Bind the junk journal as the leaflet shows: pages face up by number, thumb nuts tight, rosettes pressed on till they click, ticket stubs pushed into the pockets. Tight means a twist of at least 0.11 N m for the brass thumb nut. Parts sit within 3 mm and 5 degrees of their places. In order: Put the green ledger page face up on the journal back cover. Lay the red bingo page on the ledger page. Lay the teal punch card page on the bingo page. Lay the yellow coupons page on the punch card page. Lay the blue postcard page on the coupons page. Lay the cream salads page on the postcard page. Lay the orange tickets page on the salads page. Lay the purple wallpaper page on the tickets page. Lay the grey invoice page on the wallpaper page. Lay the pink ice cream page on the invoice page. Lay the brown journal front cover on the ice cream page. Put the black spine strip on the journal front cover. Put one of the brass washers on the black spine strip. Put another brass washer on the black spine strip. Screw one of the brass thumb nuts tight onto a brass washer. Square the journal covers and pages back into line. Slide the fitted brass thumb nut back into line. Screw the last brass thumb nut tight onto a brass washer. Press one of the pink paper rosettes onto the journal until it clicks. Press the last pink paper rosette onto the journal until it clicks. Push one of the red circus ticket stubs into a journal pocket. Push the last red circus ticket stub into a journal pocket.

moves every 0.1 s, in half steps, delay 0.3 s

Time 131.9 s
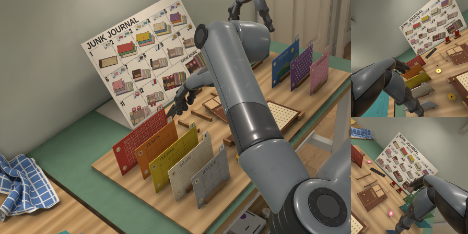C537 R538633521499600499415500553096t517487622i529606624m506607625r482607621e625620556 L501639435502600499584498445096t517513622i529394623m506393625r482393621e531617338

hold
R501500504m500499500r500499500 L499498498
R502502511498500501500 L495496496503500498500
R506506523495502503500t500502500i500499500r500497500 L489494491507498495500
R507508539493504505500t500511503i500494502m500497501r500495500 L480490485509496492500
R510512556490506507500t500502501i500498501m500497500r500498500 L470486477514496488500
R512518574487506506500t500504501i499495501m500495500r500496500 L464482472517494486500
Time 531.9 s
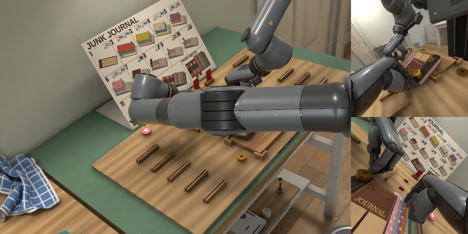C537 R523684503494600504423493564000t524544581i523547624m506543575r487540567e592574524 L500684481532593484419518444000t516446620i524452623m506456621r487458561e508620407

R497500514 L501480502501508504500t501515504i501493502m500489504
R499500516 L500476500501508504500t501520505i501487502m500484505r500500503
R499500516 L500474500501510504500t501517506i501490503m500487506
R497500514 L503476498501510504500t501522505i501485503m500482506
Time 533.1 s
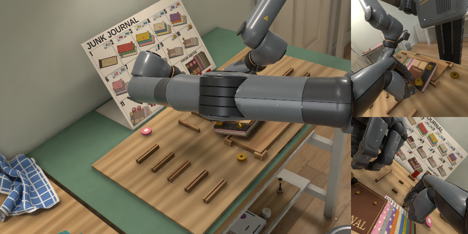C537 R521684510494600504423493564000t524544581i523547624m506543575r487540567e594575527 L502673480521596481409512459019t517471623i525436624m506435624r487460567e509609407

L507498495t500508500i501492500m500492500
Lm500493500
hold
Li500499500
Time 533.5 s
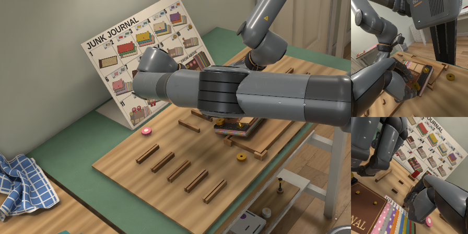C537 R521684510494600504423493564000t524544581i523547624m506543575r487540567e594575527 L505672478518596481407510465034t517478624i526428625m506428625r487460567e509607405

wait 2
L502502499
L503504501
R501502497 L504508499498500501500
R501504494 L504512499
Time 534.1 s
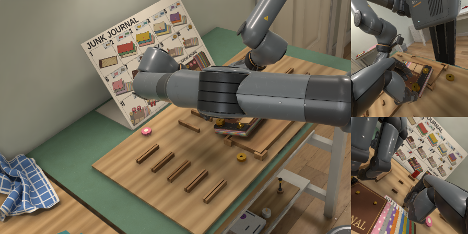C537 R521684510494600504423493564000t524544581i523547624m506543575r487540567e594575527 L505672478518596481407511464042t517482623i526424625m506424625r487460567e508608405

R503506493 L506514498
R503506493 L505516497
R503506493 L503516498500498500500
R501508494 L503514498
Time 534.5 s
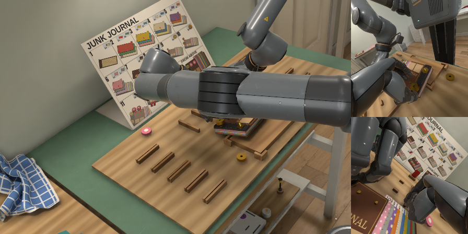C537 R522685509494600504423493564000t524544581i523547624m506543575r487540567e594575527 L506674478518596480407510464042t517482623i526424625m506424625r487460567e508608405

R502510496 L503512498
R501508497 L503512498
R502508499 L503508498
R502506499 L503504498
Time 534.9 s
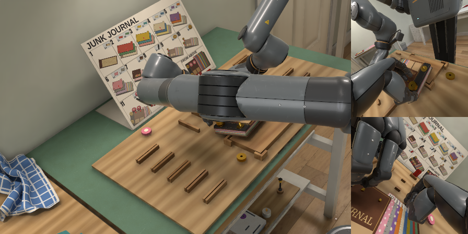C537 R522687508494600504423493564000t524544581i523547624m506543575r487540567e592576526 L507678477518596480407510464042t517482623i526424625m506424625r487460567e508610404

R502504499 L502502499
hold
R500502500
hold
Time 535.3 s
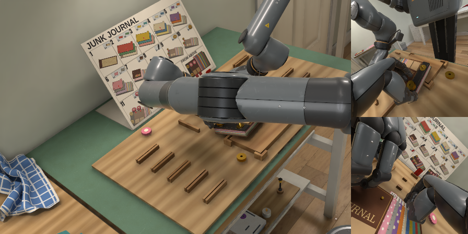C537 R522688508494600504423493564000t524544580i524547624m506543575r487540567e592577526 L508679477518596480407510464042t517482623i526424625m506424625r487460567e508610404

hold
hold
Lt500495500i500505500m500505500
hold
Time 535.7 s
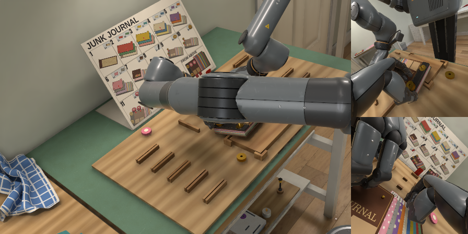C537 R522689508494600504423493564000t524544581i524548624m506543575r487540567e592577526 L508679477518596480407510464042t517482623i526424625m506424625r487460567e508610404

Lt500495500i500505500m500505500
Lt500496500i500505500m500505500
Lt500496500i500505500m500505500
Li500505500m500505500
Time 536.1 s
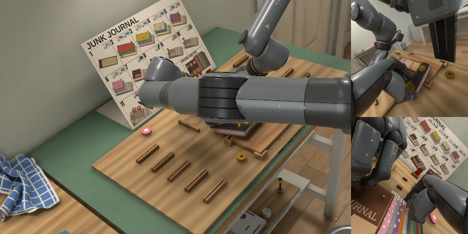C537 R522689508494600504423493564000t524544581i524549624m506543575r487540567e592577526 L508679477518596480407510464032t517478623i526429625m506429625r487460567e508610404

L500500500t500496500i500505500m500505500
Lt500495500i500505500m500505500
Li500505500m500505500
Lt500494500i500505500m500506500
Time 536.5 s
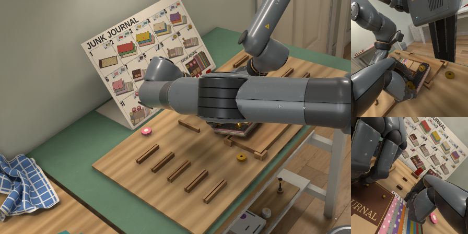C537 R522689508494600504423493564000t524543581i524550625m506543575r487540567e592577526 L507679477518596480407510464024t517475624i525435625m506435625r487460567e508610404

Lt499494500i499505500m500506500
Lt500494499i499506499m500506499
Lt500492499i499508499m500507499
Lt501497499i500503499m500507499
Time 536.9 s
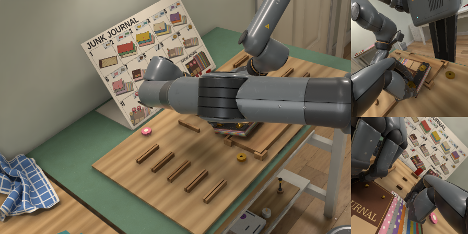C537 R522689508494600504423493564000t524544581i524548624m506543575r487540567e592577526 L507679477518596480407510464017t517472624i525438626m506440625r487460567e508610404

hold
Lt500493499i500505499m500502499r500500499
Lt500485497i499510498m500503498r500500498
Lt501480494i499512496m500505496r500500497
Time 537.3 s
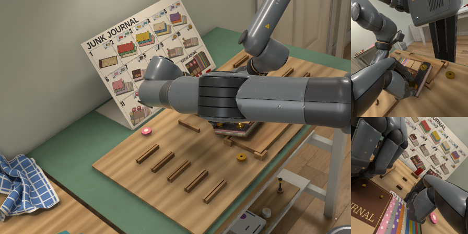C537 R522689508494600504423493564000t524544581i524548624m506543575r487540567e592577526 L507679477518596480407510464013t517472624i525439625m506447625r487460567e508610404

Lt502478493i499514495m500507496r500500497
Li499516495r500500497
Lr500500497
Lr500500497
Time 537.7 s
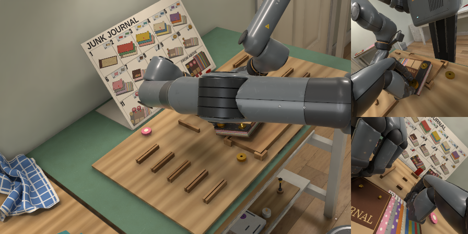C537 R522689508494600504423493564000t524544581i524549625m506543575r487540567e592577526 L507678477518596480407510464004t512465623i525439626m506451622r487460564e508610404

Lr500500497
L500498500500500500500t498510505i500502500m500495504r500500506
Lt499509505
Lt498507504
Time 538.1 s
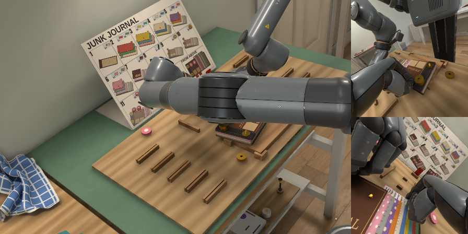C537 R522689508494600504423493564000t524544581i524548624m506543575r487540567e592577526 L508680476518596480407510464000t518451619i524446624m506454620r487459560e508610404

Lt499501501i500504499
Lt500494498i500506498m500503499r500500499
Lt501487495i499509497m500507497r500500497
L500498500t502483493i499511496m500508496
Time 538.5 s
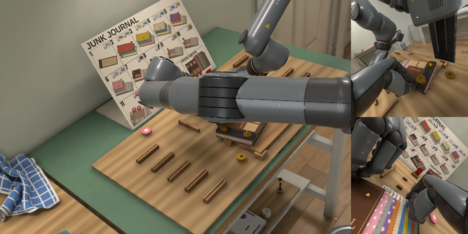C537 R522689508494600504423493564000t524544581i524548624m506543575r487540567e592577526 L508679477518596480407510464000t517460624i524447625m506449624r487460567e508610404

L500496500r500500497
L498492501t502485494r500500497
L498488501r500500497
R498498501 L498484501r500500497
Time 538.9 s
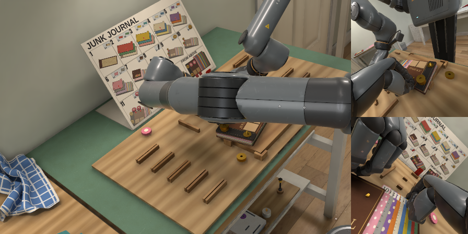C537 R522689508494600504423493564000t524544581i523547624m506543575r487540567e592577526 L508679477518596480407510464000t517457622i524449625m506452623r487459564e508610404

R498496504 L497480502500498500500r500500497
R498494504 L496482501501492502500t502488495i499507497m500504497r500500499
R498490504 L494486499502486503500t501495498i500503498m500500499r500500503
R499488503 L493490497502480503500t500506501i501494500m500491501r500501506
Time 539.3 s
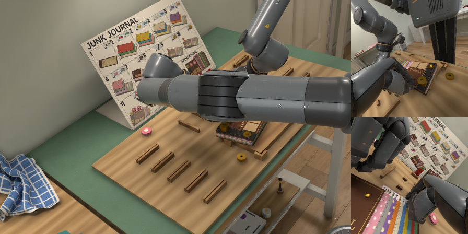C537 R522688508494600504423493564000t524544581i523547624m506543575r487540567e592577526 L507675477518596480408510463000t517457622i524449625m506452623r487459560e508609404

R499486503 L492494496503474505500t500504501i500496500m500495501r500500506
R502486503 L493498493505470507500t500508501i501493500m500491501r500500504
R504488502 L492498491505468507500t500503501i500498501m500497501
R507492500 L492498491505468507500t500507500i501494500m500493500
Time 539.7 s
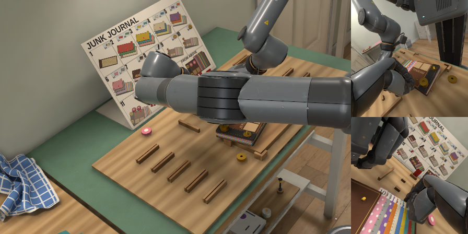C537 R522686509494600504423493564000t524544581i523547624m506543575r487540567e593576527 L505674477518597484414508450000t517460623i524445624m506446624r487460565e508606398

R508496497 L492500491505470507500t500501500i500499500m500499500
R508498497 L493500493505470507500t500506500i501494500m500494500
R506498498 L491498494505468507500t500501500i500499500m500499500
R508498497 L493498493505468507500t500506500i501494500m500494500
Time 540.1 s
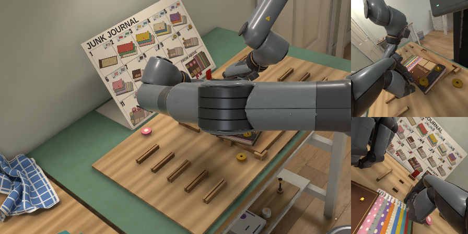C537 R523684509494600504423493564000t524544581i523547624m506543575r487540567e595574527 L503674475515598492429505430009t517466624i525440625m506440624r487460567e508604387

R508500497 L493498493506470508500t500501500i500499500m500499500
R508500497 L493498493506470508500t500506500i501494500m500494500
R508500497 L493498493505468507500t500501500i500499500m500499500e514482464
R509500496i500496499 L493500493503470505500t500506500i501494500m500494500
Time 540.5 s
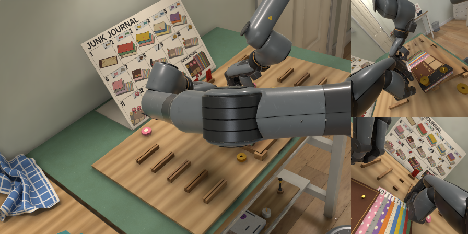C537 R524684508494600504423493564000t524544581i524550625m506543575r487540567e595574527 L501673474512599498445505417018t517470624i525436625m506436624r487460567e510601377

R508500497 L494500495503476505500t500501500i500499500m500499500
R508500497i500496498 L495500496503482505500t500505500i500496500m500496500
R508500497i500496499 L498500497502490503500t500503500
R508500497 L499498498501496502500
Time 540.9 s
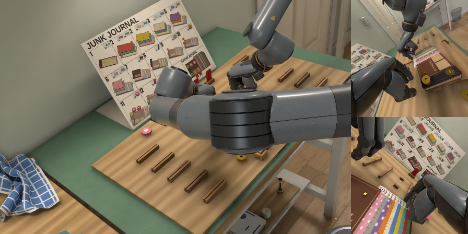C537 R526684508494600504423493564000t524544581i524548624m506543575r487540567e596573527 L499673472507600503464505407026t517474624i525431625m506431624r487460567e513598370

R509500499i500500501e499494496 L500498500500498500500
R509500499i500498499
R508500497
R508500497i500495498
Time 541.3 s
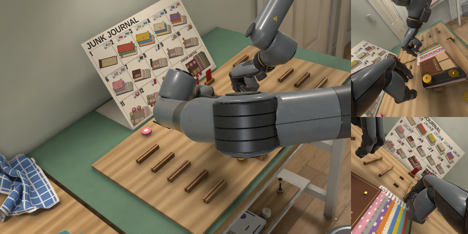C537 R528684507494600504423493564000t524544580i524548624m506543575r487540567e596573527 L498673472505600504469506405031t516477624i526429625m506429624r487460567e514597369

R509500496
R509500496
R508500497
R508500497i499494498
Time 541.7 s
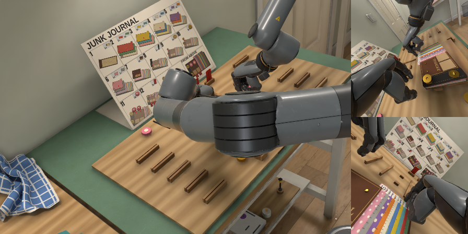C537 R529684507494600504423493564000t524543581i524551625m506543575r487540567e597572527 L498673472506600504469506405031t516477624i526429625m506429624r487460567e514597369

R507500495
R507500495i499493497
R507500495i499493497
R506500498
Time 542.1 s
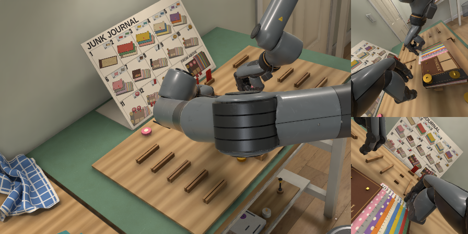C537 R531684506494600504423493564000t523543581i524549625m506543575r487540567e597572527 L498673472506600504469506405031t516477624i526429625m506429624r487460567e514597369

Ri500500501
Ri500501501
hold
Ri500501500
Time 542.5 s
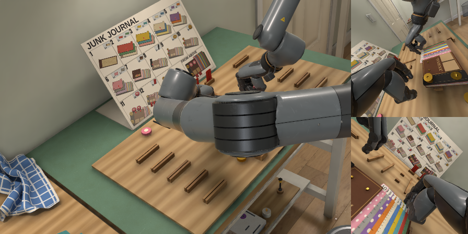C537 R532684505494600504423493564000t524543581i523545623m506543575r487540567e597572527 L498673472506600504469506405031t516477624i526429625m506429624r487460567e514597369

hold
Ri500499500
Ri500501501 L503502501
L506504501500496500500
L509508499500492500500
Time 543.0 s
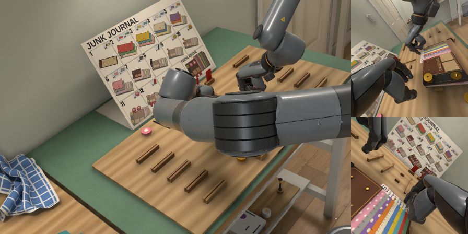C537 R532684505494600504423493564000t524544580i523547623m506543575r487540567e597572527 L498673472506600504469506405031t516477624i526429625m506429624r487460567e514597369

L513510498500490500500
L518514498499488498500
L521516498499486498500
L516516499500488500500
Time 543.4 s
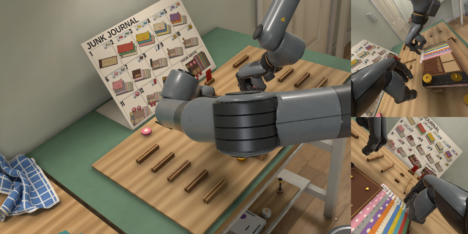C537 R532684505494600504423493564000t524544581i524548624m506543575r487540567e597572527 L500674472506600504473506404031t516477624i526429625m506429624r487460567e514597368

L512518499500492500500
L506518501
L503520501
L500518500
